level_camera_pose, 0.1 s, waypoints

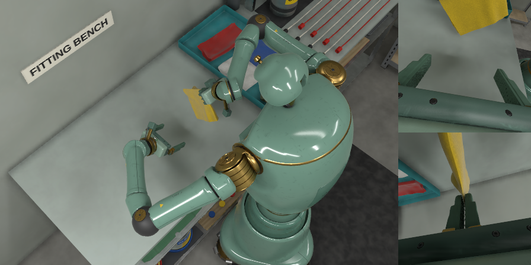R 24 1320 930, -45 74 50, -75 0 -67, 4. L -100 1438 801, 59 53 61, 72 0 -69, 108. Base. Camera 2330, 1 87 49, 100 -1 0
R506830483455574550425500433004 L475859450559553561572500431108 B500500500

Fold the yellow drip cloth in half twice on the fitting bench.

R506830483455574550425500433007 L475860450559553561572500431108
